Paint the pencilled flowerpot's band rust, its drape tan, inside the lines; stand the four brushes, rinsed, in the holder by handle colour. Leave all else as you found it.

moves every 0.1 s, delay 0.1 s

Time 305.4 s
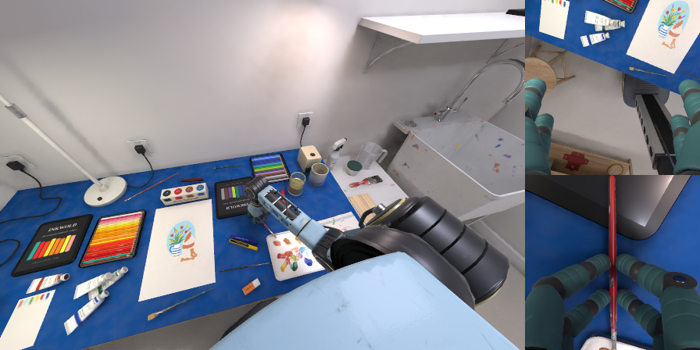C548 R496677344502600497578500562003t519491631i519510631m481511631r481491631e548617289 L375551270501600500582500557112t519566631i519434631m481434631r481566631e385530202 E466549

R501499499
hold
R500498499
R500497499
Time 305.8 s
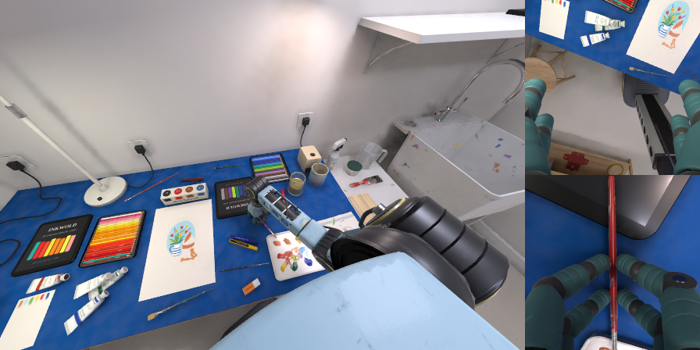C548 R496677344502600497578500562003t519491631i519510631m481511631r481491631e548617289 L375551270501600500582500557112t519566631i519434631m481434631r481566631e385530202 E466549

R501496500
R501495500
R502495500
hold
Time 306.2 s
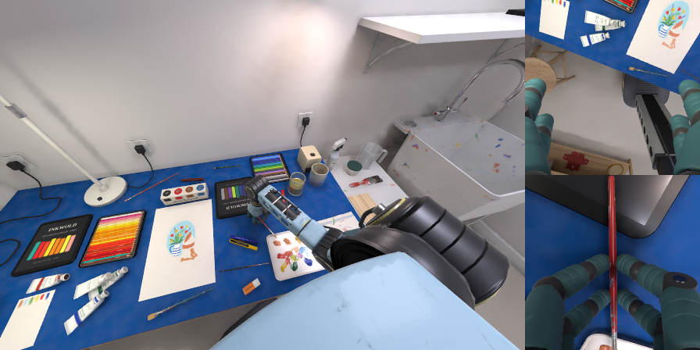C548 R496676344502600497578500562003t519491631i519510631m481511631r481491631e548617289 L375551270501600500582500557112t519566631i519434631m481434631r481566631e385530203 E466549

hold
R501499500
hold
hold
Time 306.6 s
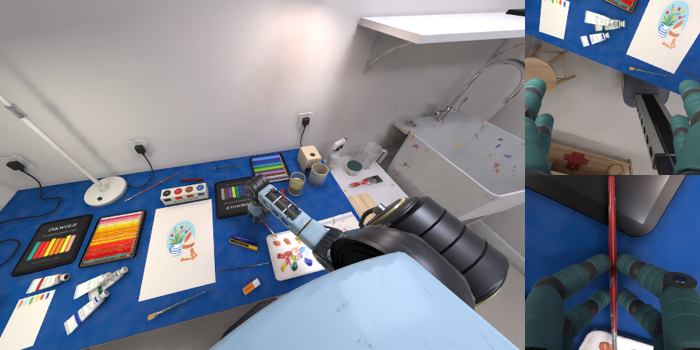C548 R496675344502600497578500562003t519491631i519510631m481511631r481491631e548617289 L375551270501600500582500557112t519566631i519434631m481434631r481566631e385530203 E466549

R501499499t500505498i500492497m500493497r500506497
hold
Rt500506498
R500499500r500506497
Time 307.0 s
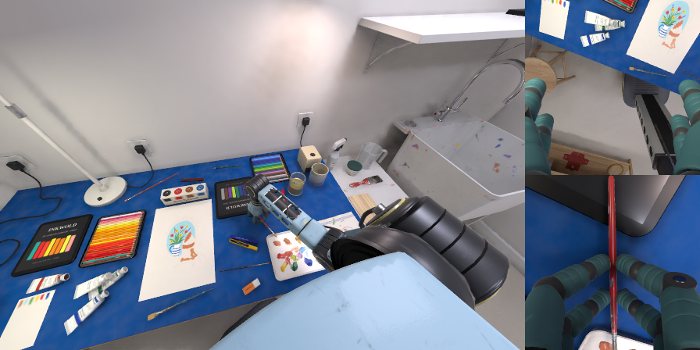C548 R497675344502600497578500562003t519491631i519510631m481511631r481491631e548617289 L375551270501600500582500557112t519566631i519434631m481434631r481566631e385530202 E466549

R500498500
hold
hold
R501499499
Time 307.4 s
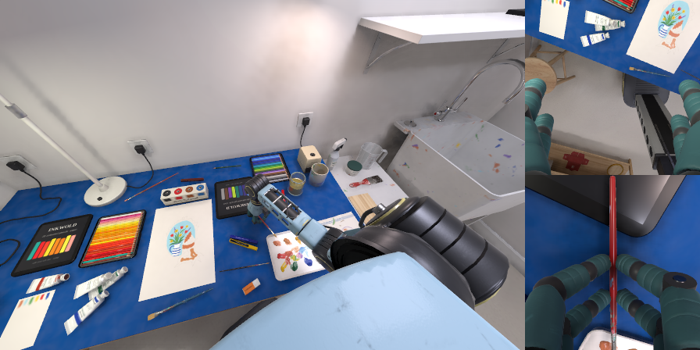C548 R496675344502600498578500562002t519492631i519510631m481510631r481491631e548617289 L375551270501600500582500557112t519566631i519434631m481434631r481566631e385530202 E466549

Re502499504
hold
R501499500
hold
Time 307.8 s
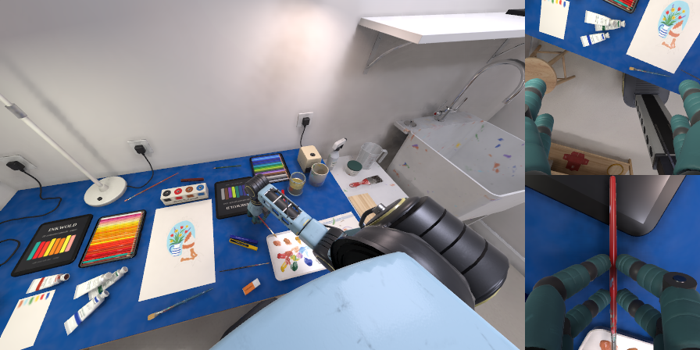C548 R496675344502600498578500562002t519492631i519510631m481510631r481491630e549617289 L375551270501600500582500557112t519566631i519434631m481434631r481566631e385530203 E466549

hold
R501498499500499501500
hold
R501496498501497502500
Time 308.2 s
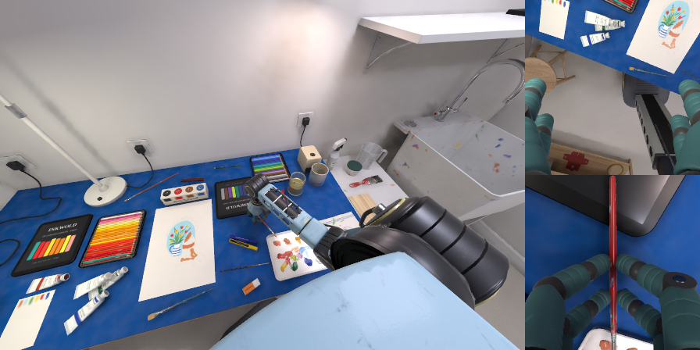C548 R496674344502600498578500563002t519492631i519510631m481510631r481491630e549617289 L375551270501600500582500557112t519566631i519434631m481434631r481566631e385530203 E466549

R500494496502496503500
R500492495504495504500
R499491494504494504500
R499492494505494505500
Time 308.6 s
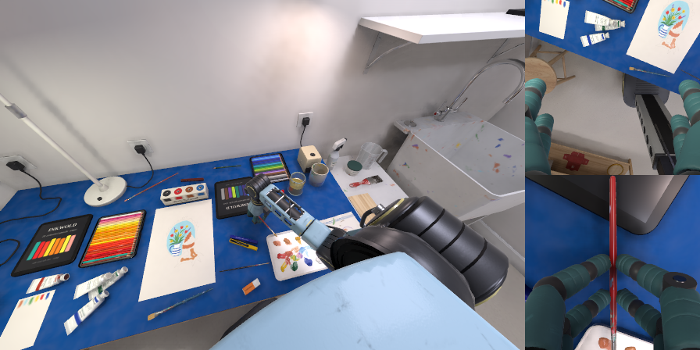C548 R496672343498600500575501566002t519492631i519510631m481510631r481491630e552617287 L375551270501600500582500557112t519566631i519434631m481434631r481566631e385530202 E466549

R499492493505493505500
R500492493505493505500
R500491493504493505500
R501491493504493505500
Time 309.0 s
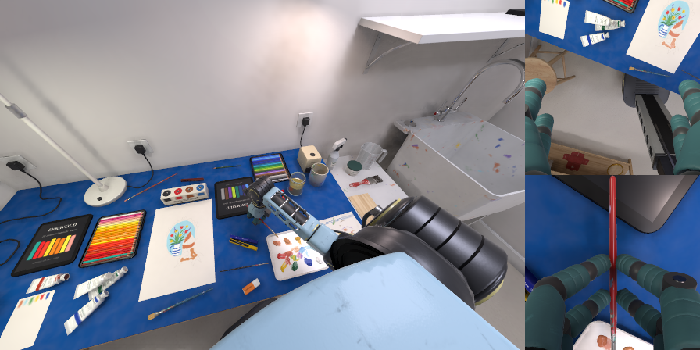C548 R495670341493600506570501572002t519492631i519510631m481510631r481491630e556618284 L375551270501600500582500557112t519566631i519434631m481434631r481566631e385530203 E466549

R502491494504493505500
R502492494505493505500
R502493494505493505500
R502493493504493505500
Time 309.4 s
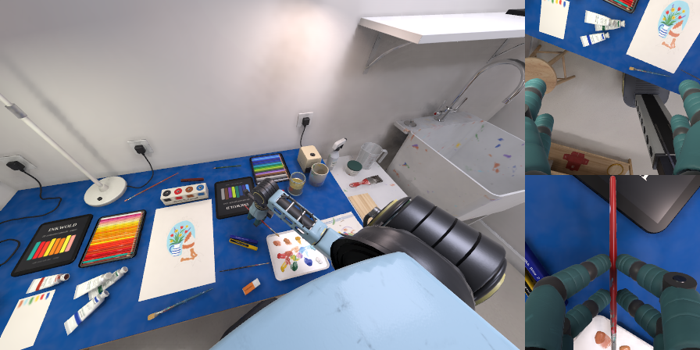C548 R495667339486599510563501577002t519492631i519510631m481510631r481491630e561617281 L375551270501600500582500557112t519566631i519434631m481434631r481566631e385530203 E466549

R502493493504493505500
R502493493504493505500
R503494493503493506500
R504494493503493506500
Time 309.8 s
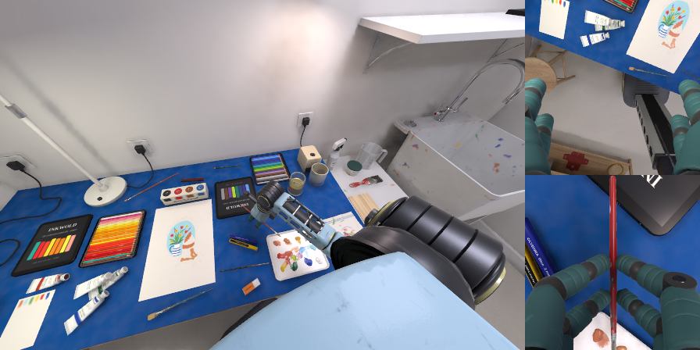C548 R496664337480597513557501582002t519492631i519510631m481510631r481491630e566617279 L375551270501600500582500557112t519566631i519434631m481434631r481566631e385530203 E466549

R505494493502493506500
R505495493503493506500
R505495492502493506500
R506495492503493506500
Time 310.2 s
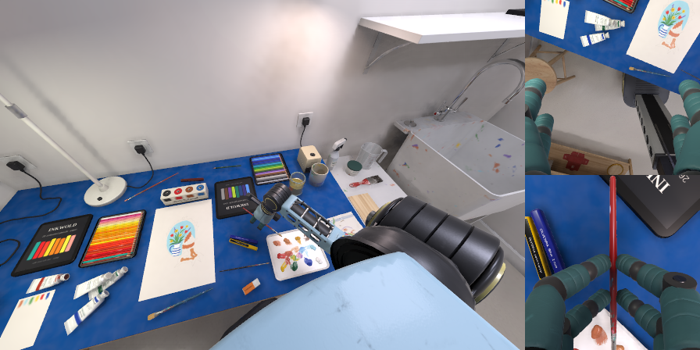C548 R497663335472595514550502587002t519492631i519510631m481510631r481491630e571615276 L375551270501600500582500557112t519566631i519434631m481434631r481566631e385530203 E466549

R506494491503493506500
R505494491503493506500
R505495492502493506500m500493497r500505499
R505495492502493506500
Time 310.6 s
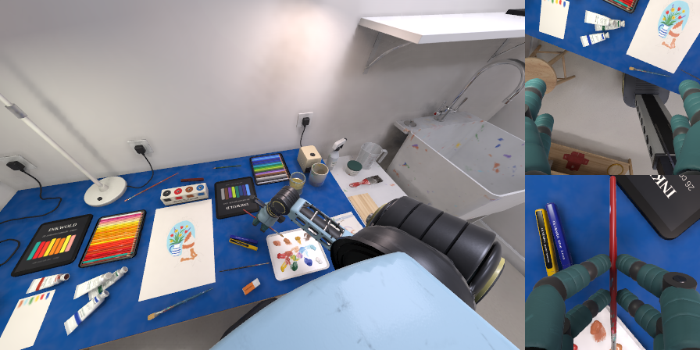C548 R498661332464592515542502591002t519492631i519510631m481510631r481491630e577613273 L375551270501600500582500557112t519566631i519434631m481434631r481566631e385530203 E466549

R506495492502493506500
R506495492503493506500
R506496491503493506500
R506496491503493507500
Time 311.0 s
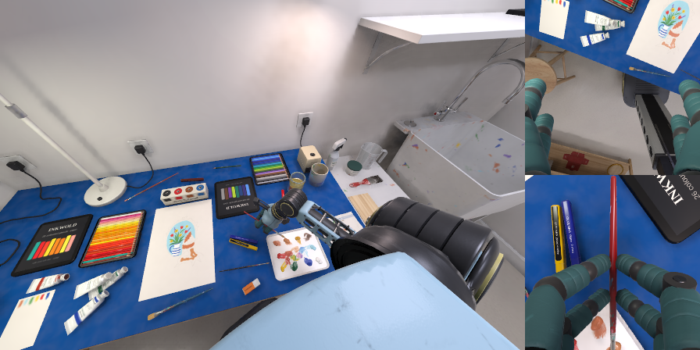C548 R500659329457589514535502594002t519492631i519510631m481510630r481491631e582610270 L375551270501600500582500557112t519566631i519434631m481434631r481566631e385530203 E466549

R506496491502493507500
R506496491502493506500
R505496491503493506500r500506497
R506497490503493506500
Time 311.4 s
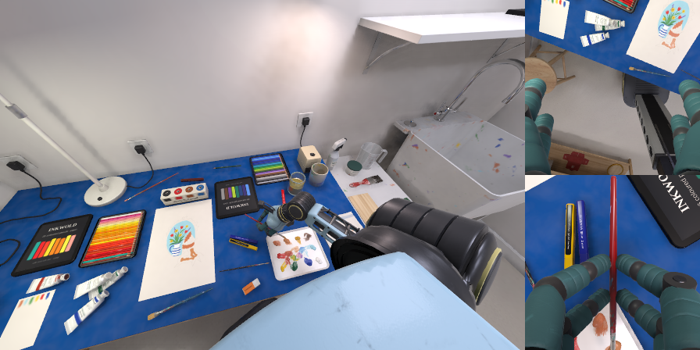C548 R501658326449585512527502596002t519492631i519510631m481510630r481491631e587607268 L374551270501600500582500557112t519566631i519434631m481434631r481566631e384530203 E466549

R506498491503493506500
R506498491502493506500
R505498493501493507500
R506499494501493507500
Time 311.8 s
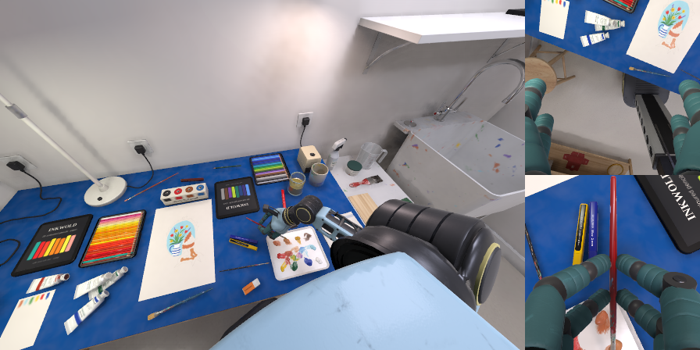C548 R503657324442581511519500598002t519492631i519510631m481510630r481491631e592603266 L374551270501600500582500557112t519566631i519434631m481434631r481566631e384530203 E466549

R507500494501493507500
R507500494501494506500
R508499494501494506500e512488502
R506499494501495505500
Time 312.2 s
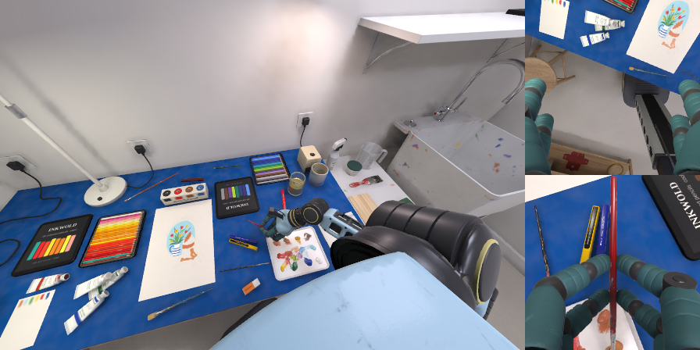C548 R505657322436576507511500599002t519492631i519510631m481510630r481491631e595600266 L374551270501600500582500557112t519566631i519434631m481434631r481566631e384530203 E466549

R505500495500496504500
R504500497500497503500
R503500498500498502500
hold
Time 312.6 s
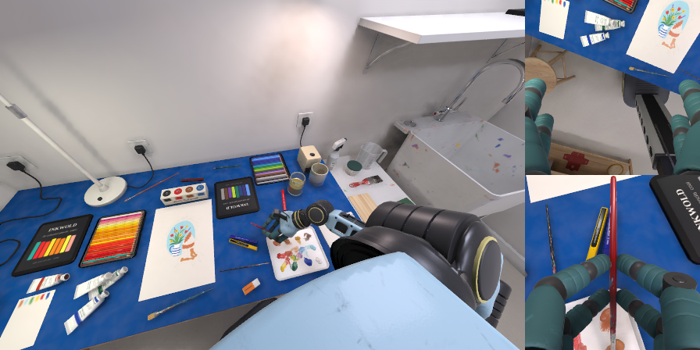C548 R506656320432573504506500600002t519492631i519510631m481510630r481491631e597598266 L374551270500600500582500557112t519566631i519434631m481434631r481566631e384530203 E466549

hold
hold
R501501501
R501503502
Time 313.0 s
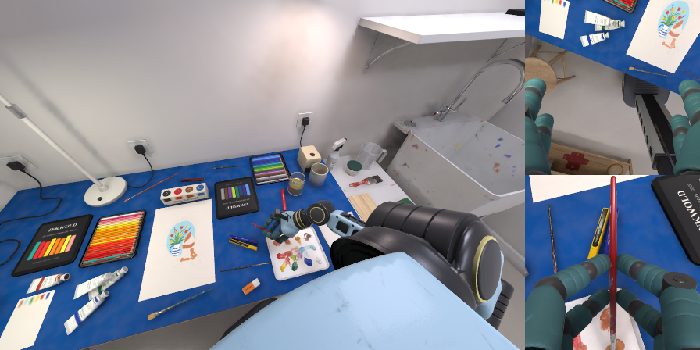C548 R506657320432573504506500600002t519492631i519510631m481510630r481491631e597598266 L374551270500600500582500557112t519566631i519434631m481434631r481566631e384530203 E466549

R500504502
R500504501
R499503500
R499502500
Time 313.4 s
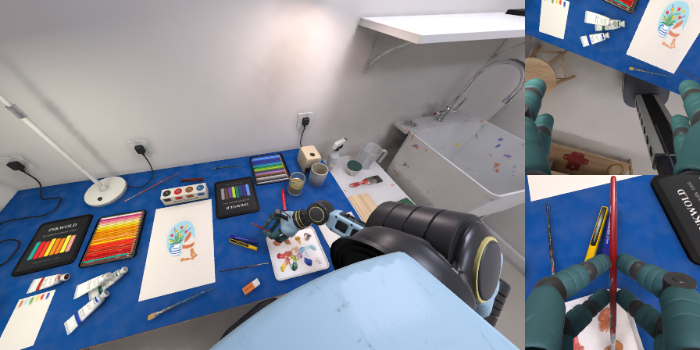C548 R506658321432573503506501600002t519492631i519510631m481510630r481491631e597598267 L374551270500600500582500557112t519566631i519434631m481434631r481566631e384530203 E466549

R498501500
R497500501
R497500500
R497500500
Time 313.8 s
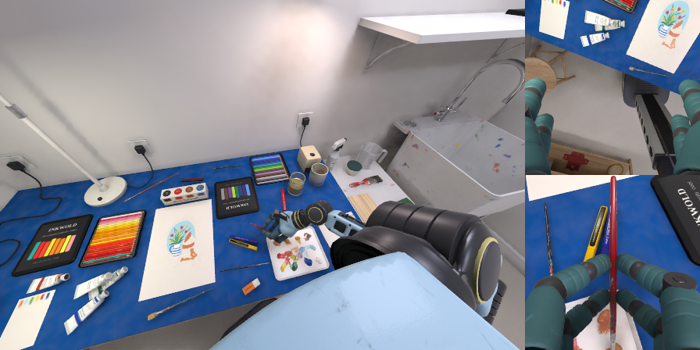C548 R505658321432573504506500600002t519492631i519510631m481510630r481491631e596599267 L374551270500600500582500557112t519566631i519434631m481434631r481566631e384530203 E466549

R498500499
R498500499
hold
hold
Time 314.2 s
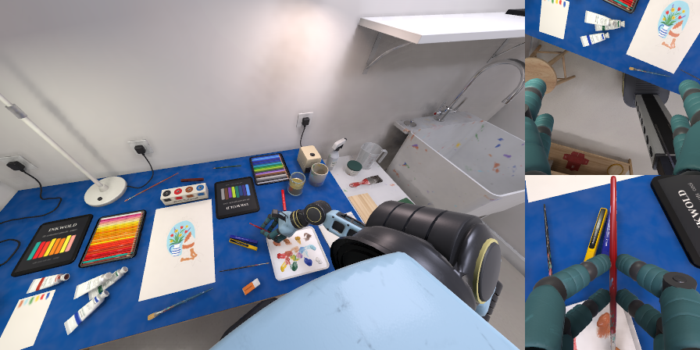C548 R504659321432573504506501600002t519492631i519510631m481510630r481491631e596599268 L374551270500600500582500557112t519566631i519434631m481434631r481566631e384530203 E466549

hold
hold
Re505495508
Re510490515
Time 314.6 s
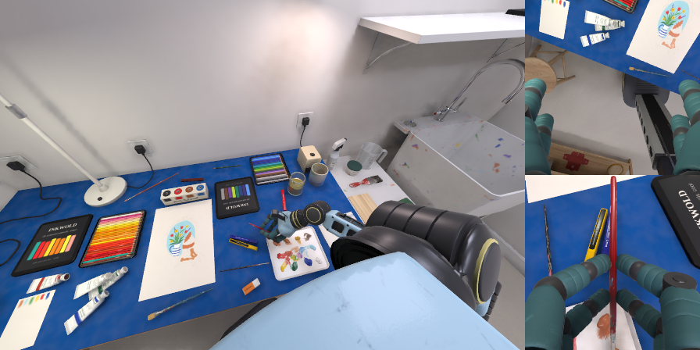C548 R504659321432573504506500600002t519492631i519510631m481510630r481491631e596599268 L374551270500600500582500557112t519566631i519434631m481434631r481566631e384530203 E466549

Re512487520
R501500499
R502500499
R503501499
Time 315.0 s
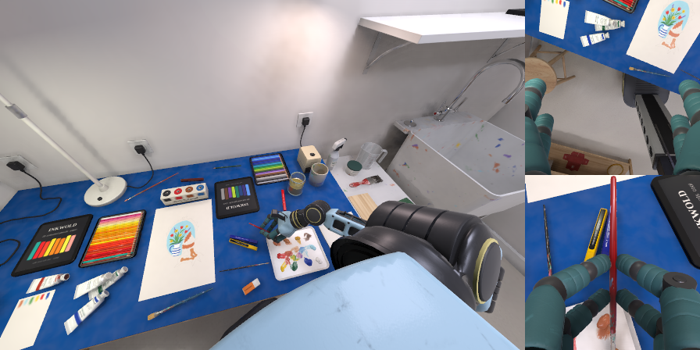C548 R504659321432573504506500600002t519492631i519510631m481510630r481491631e599596273 L374551271500600500582500557112t519566631i519434631m481434631r481566631e384530203 E466549

R504500499
R504500499
R503500499
R502500499
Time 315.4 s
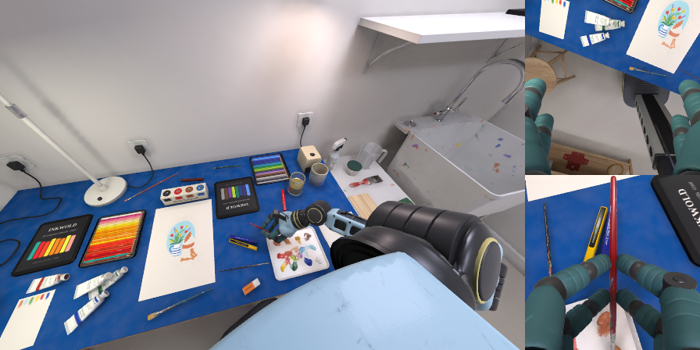C548 R505659321432573504506500600002t519492631i519510631m481510630r481491631e599595273 L374551270500600500582500557112t519566631i519434631m481434631r481566631e384530203 E466549

hold
hold
R499500500
R498500500
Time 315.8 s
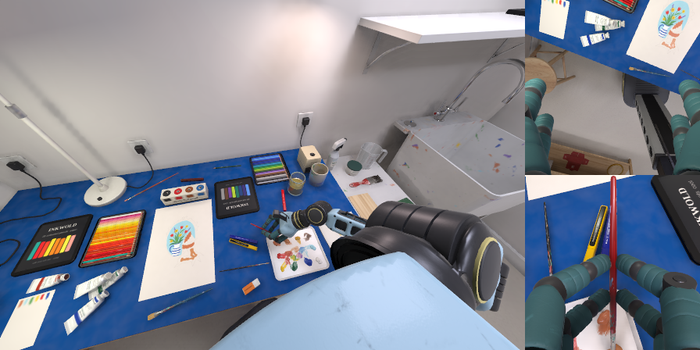C548 R505659321432573504506500600002t519492631i519510631m481510630r481491631e599595273 L374551270500600500582500557112t519566631i519434631m481434631r481566631e384530203 E466549

R496500500
R496497499
R495494498
R493490498
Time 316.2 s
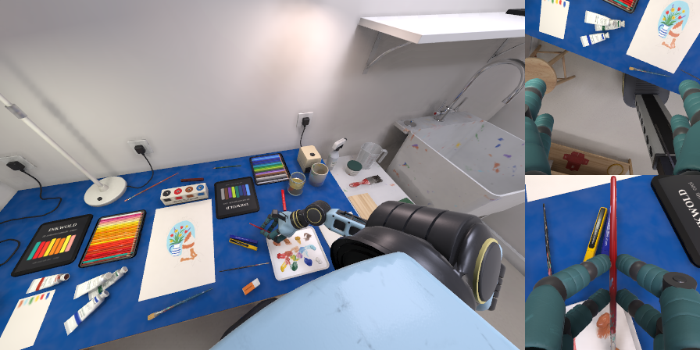C548 R504659321432573504506501600002t519492631i519510631m481510630r481491631e599596273 L374551270500600500582500557112t519566631i519434631m481434631r481566631e384530203 E466549

R490487498
R485487497
R480489496
R476491496
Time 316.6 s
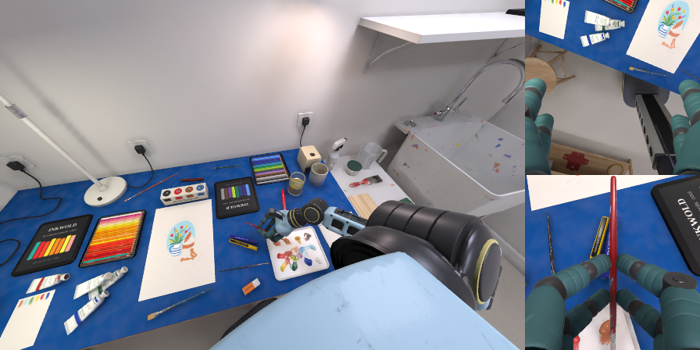C548 R500655320432573504506500600002t519492631i519510631m481510630r481491631e597598274 L374551270500600500582500557112t519566631i519434631m481434631r481566631e384530203 E466549

R472492496
R470493495
R468494494
R466495493500500501500
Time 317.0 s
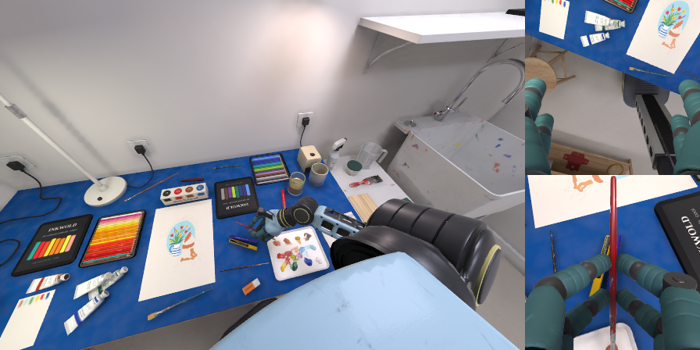C548 R491652319432573504506500600002t519492631i519510631m481510630r481491631e591604275 L374551270500600500582500557112t519566631i519434631m481434631r481566631e384530203 E466549

R466496494
R467498495
R468499495
R468499494
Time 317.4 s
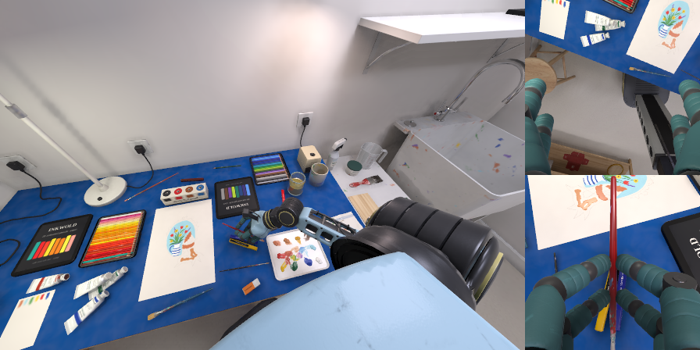C548 R479652317431573504506501600002t519492631i519510631m481510630r481491631e582610276 L374551270500600500582500557112t519566631i519434631m481434631r481566631e384530203 E466549

R468499493
R468499492500500501500
R469500492
R469499492
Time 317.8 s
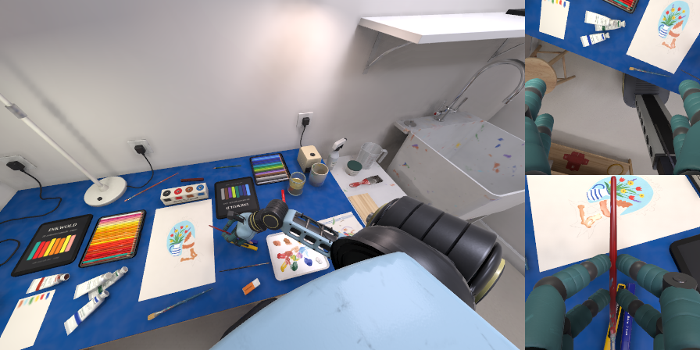C548 R468652315431572503506501600002t519492631i519510631m481510630r481491631e573615276 L374551270500600500582500557112t519566631i519434631m481434631r481566631e385530203 E466549

R470499493500500501500
R470498494
R470499494501500502500
R469500493
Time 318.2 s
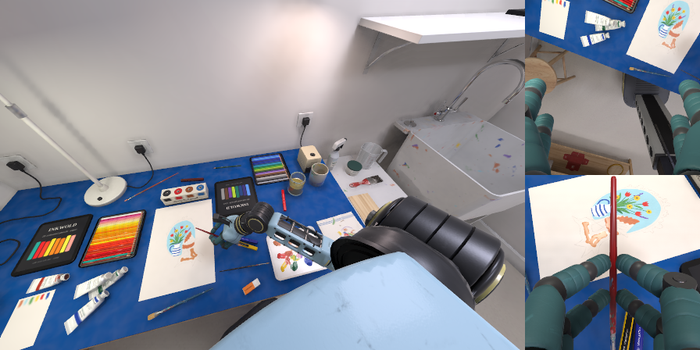C548 R458652313431572503506501600002t519492631i519510631m481510630r481491631e563618276 L375551270500600500582500557112t519566631i519434631m481434631r481566631e385530203 E466549

R469500492t500506497i500491496m500494498
R470500491500500501500
R471501492
R471501493500500501500
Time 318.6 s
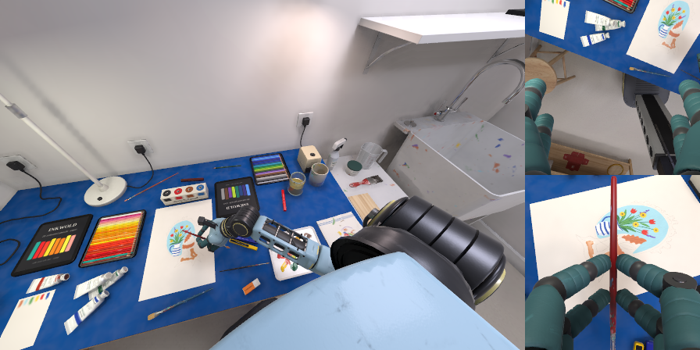C548 R447652310430571504506500600002t519492631i519510631m481510631r481491631e554619276 L375551270500600500582500557112t519566631i519434631m481434631r481566631e385530203 E466549

R471501492
R471501492500500502500
R471501492
R470502493
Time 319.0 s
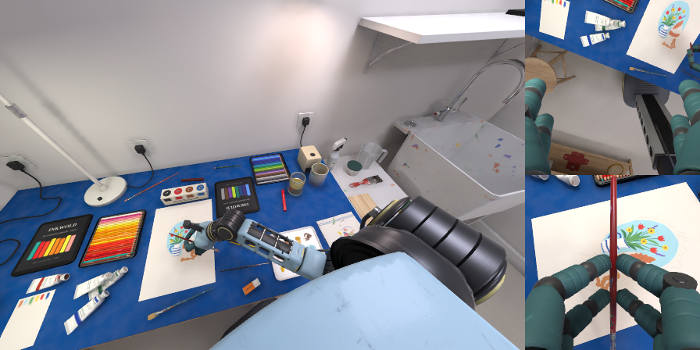C548 R437653308429570504505500600002t519492631i519510631m481510631r481491631e546620275 L375551270500600500582500557112t519566631i519434631m481434631r481566631e385530203 E466549

R470501494
R470502494500500501500
R470502494
R471502495
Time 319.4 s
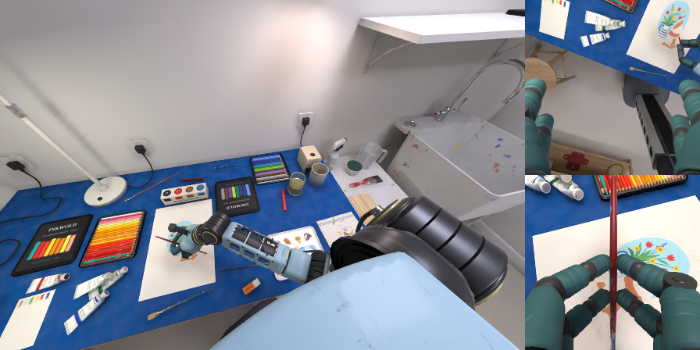C548 R426654306428570504505500600002t519492631i519510631m481510631r481491631e536619275 L375551270500600500582500557112t519566631i519434631m481434631r481566631e385530203 E466549

R473503496500500502500
R474505497
R476507496e480493509
R479507496e484494512
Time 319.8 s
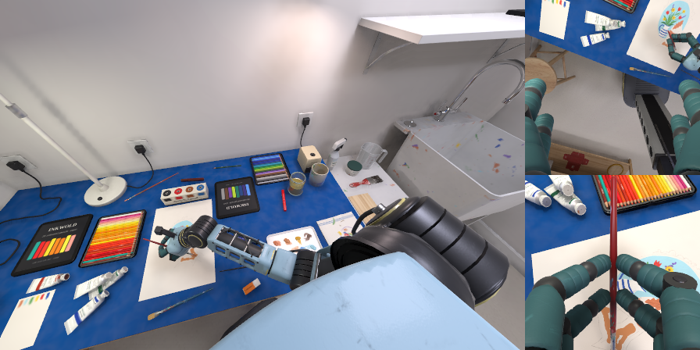C548 R416655304427569503505501600002t519492631i519510631m481510631r481491631e528617276 L375551270500600500582500557112t519566631i519434631m481434631r481566631e385530203 E466549

R484507496501500501500
R490505498e492496511
R494503499500500501500
R498502500
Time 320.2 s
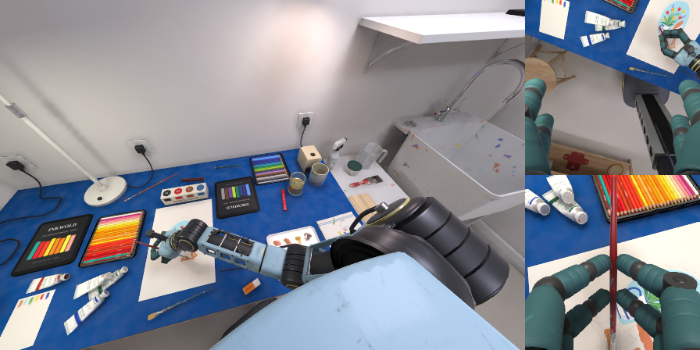C548 R410657303427568504505500600002t519492631i519510631m481510631r481491631e525615280 L375551270501600500582500557112t519566631i519434631m481434631r481566631e385530203 E466549

hold
hold
hold
R501500500
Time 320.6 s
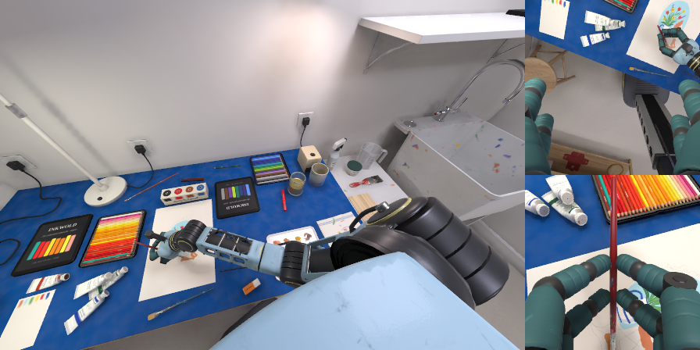C548 R410658303427568504505501600002t519492631i519510631m481510631r481491631e524615280 L375551270501600500582500557112t519566631i519434631m481434631r481566631e385530203 E466549

R501501500
R502502501
R503501501e502500504
R504501502
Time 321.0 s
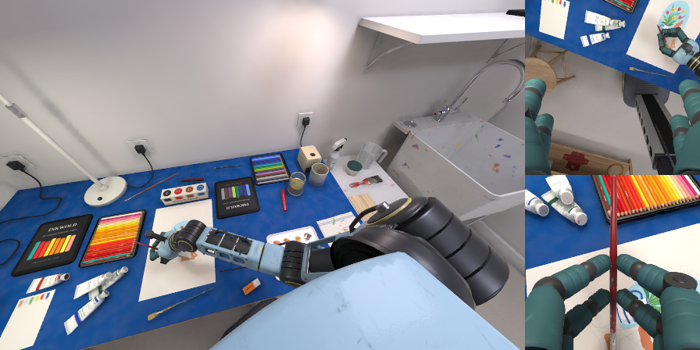C548 R410659303427568504505501600002t519492631i519510631m481510631r481491631e525615280 L375551270501600500582500557112t519566631i519434631m481434631r481566631e385530203 E466549

R504500502
R505500502
R505499502
R506499501
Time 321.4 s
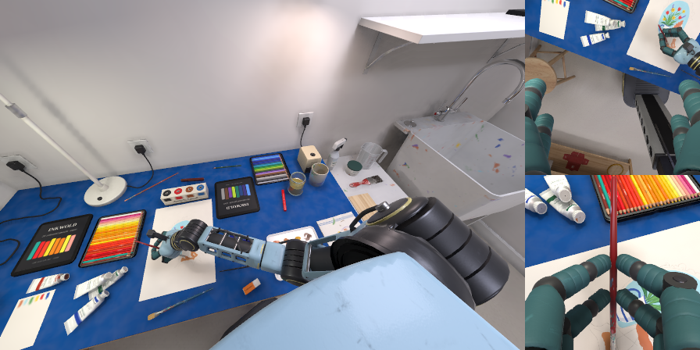C548 R411659304427568504505500600002t519492631i519510631m481510631r481491631e526615281 L375551270501600500582500557112t519566631i519434631m481434631r481566631e385530203 E466549

R506499501
R506500500
R506500500
R505500501
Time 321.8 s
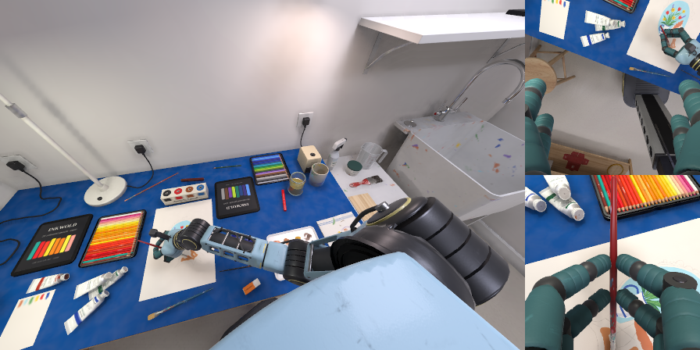C548 R412659305427568504505501600002t519492631i519510631m481510631r481491631e527616281 L375551270501600500582500557112t519566631i519434631m481434631r481566631e385530203 E466549

R505500502
R505500502
R505500502t500505498
R505499503
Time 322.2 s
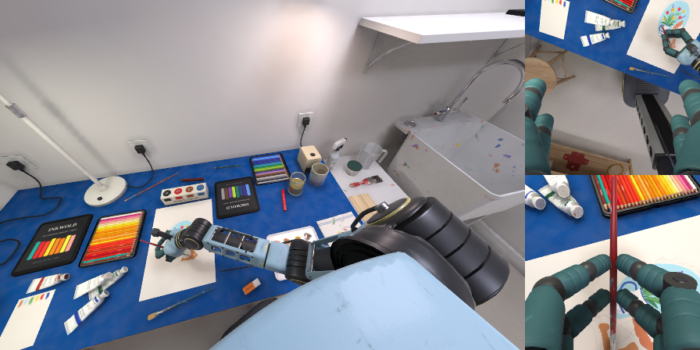C548 R414659305427568504505501600002t519492631i519510631m481510631r481491631e528616282 L375551270501600500582500557112t519566631i519434631m481434631r481566631e385530203 E466549

R504499504
R502499503
R500499503
R499499503
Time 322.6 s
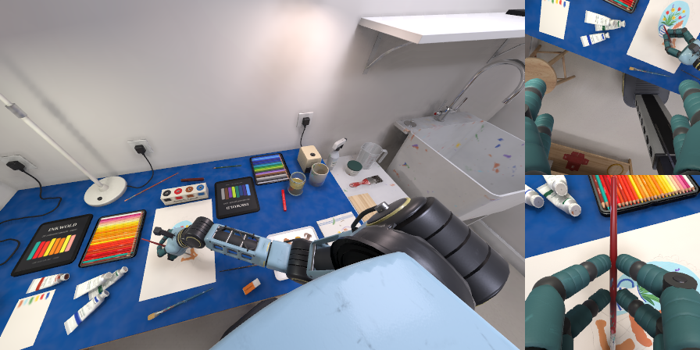C548 R414659306427568504505500600002t519492631i519510631m481510631r481491631e529616282 L375551270501600500582500557112t519566631i519434631m481434631r481566631e385530203 E466549

R498499503
R498499503
R498499502
R499499503
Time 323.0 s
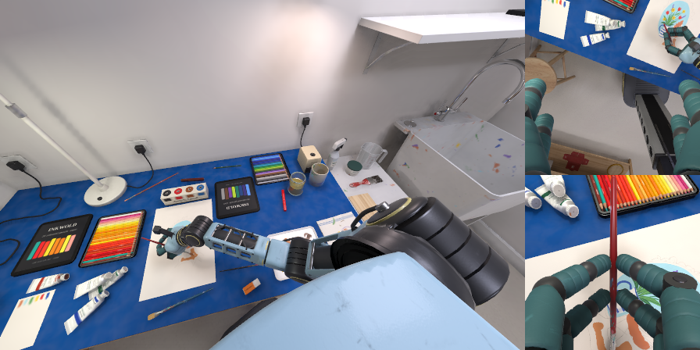C548 R413659307427568504505501600002t519492631i519510631m481510631r481491631e528616283 L375551270501600500582500557112t519566631i519434631m481434631r481566631e385530203 E466549

R499499503
hold
hold
hold
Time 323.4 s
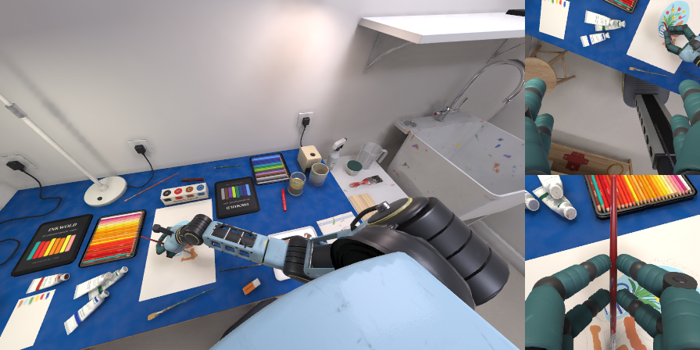C548 R413659308427568504505501600002t519492631i519510631m481510631r481491631e527615283 L375551270501600500582500557112t519566631i519434631m481434631r481566631e385530203 E466549

hold
R502500499
R503500498
R504501498
